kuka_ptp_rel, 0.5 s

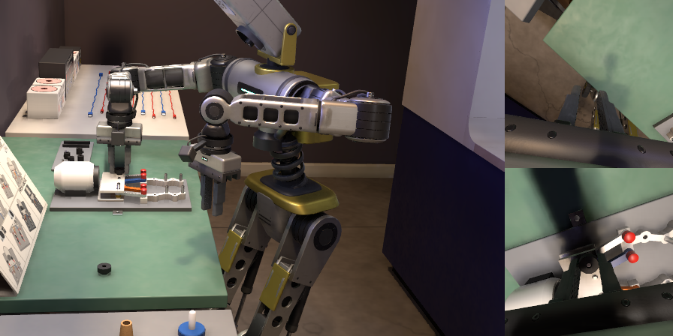R joints 77 42 -77 112 -97 98 7, 405 -149 958, 0 0 -100, -87 49 0, 27. L joints 121 67 -116 110 -78 90 48, 400 320 1032, 0 0 -100, 14 -99 0, 26. Torso joints 424. Base. Camera 1033 1366 1547, -54 -78 -33, -83 55 7

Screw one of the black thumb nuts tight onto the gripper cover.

R: PTP_REL {A1 -2.44, A2 -0.51, A3 2.95, A4 -0.01, A5 -1.30, A6 1.95, A7 60.69}
R: GRIP(15.1)
L: PTP_REL {A1 0.02, A2 0.05, A3 0.00, A4 0.04, A5 -0.01, A6 0.01, A7 -0.01}
